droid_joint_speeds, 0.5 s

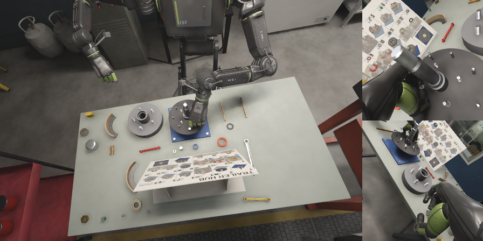R joints 84 109 -90 122 108 -51 -34, 320 -403 1014, 1 -1 -100, 77 64 0, 15, tips 17 26 106, 17 68 108, 6 44 74, -10 40 66, -21 39 60. L joints 50 23 -63 104 28 -80 49, 499 19 920, 0 -2 -100, -96 28 -1, 2, tips 19 -34 105, 18 -59 106, 7 -43 72, -10 -40 63, -21 -39 58. Torso joints 474. Base. Camera 857 76 1761, -39 -14 -91, -9 99 -11

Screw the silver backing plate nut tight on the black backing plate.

[0.00, 0.00, 0.00, -0.01, 0.01, 0.00, -0.01, 0.85, 0.000, 0.000, 0.000, 0.000, 0.000, 0.000, 0.000, 0.000, 0.000, 0.000, 0.000, 0.000, 0.000, 0.000, 0.000, 0.30, 0.12, -0.13, -0.51, 1.48, 0.55, -2.14, 1.00, 0.002, -0.004, 0.000, 0.000, 0.004, -0.002, -0.001, 0.000, -0.010, 0.000, -0.002, -0.007, -0.001, -0.001, -0.004, 0.000, 0.000, 0.000, 0.000]
